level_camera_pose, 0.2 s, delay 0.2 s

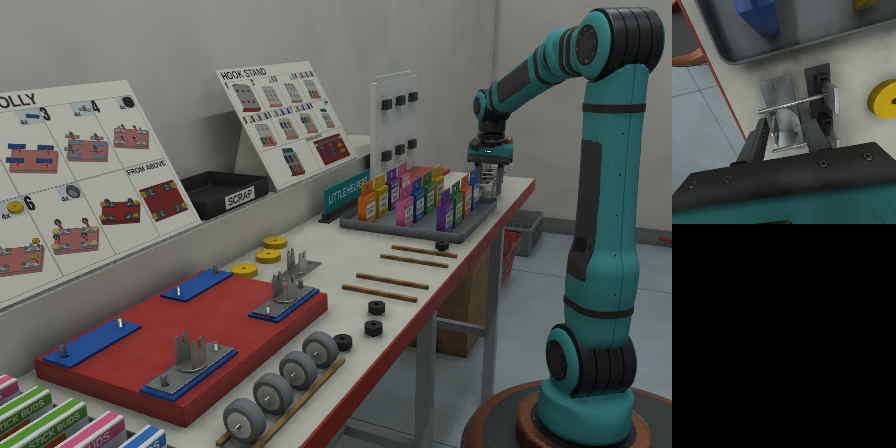R 405 419 1634, 0 100 0, -89 0 46, 44. Base. Camera 447, -1 30 95, 100 2 0
R601605658500600500411500546044 B500500500

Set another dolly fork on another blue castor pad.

R601605658500600500411500546017
